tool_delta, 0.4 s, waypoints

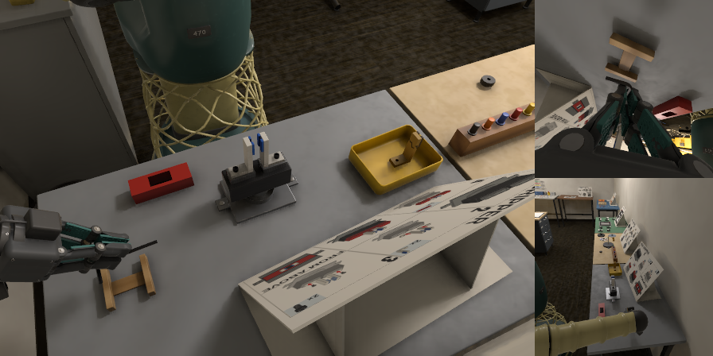R -231 514 232, 62 74 25, -45 7 89, 5. Camera 601, 0 81 58, 100 0 0

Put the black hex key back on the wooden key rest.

R521499511500497512495
